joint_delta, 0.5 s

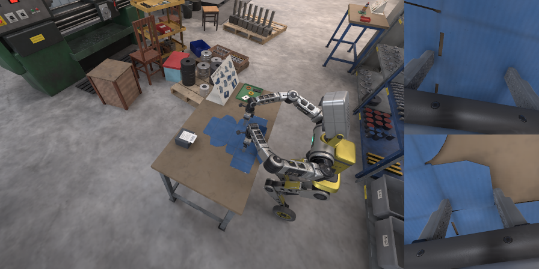R joints 108 13 -118 56 121 -79 34, 574 -109 21, 0 6 -100, 2 -100 -6, 62. L joints 105 27 -105 85 104 -83 57, 493 117 15, 0 0 -100, 3 -100 0, 104. Torso joints 232. Base. Camera 469 918 1081, 27 -54 -79, -88 -47 2

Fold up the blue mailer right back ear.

R514487531471517467491499 L486496492495493510496501 T499 B500500500
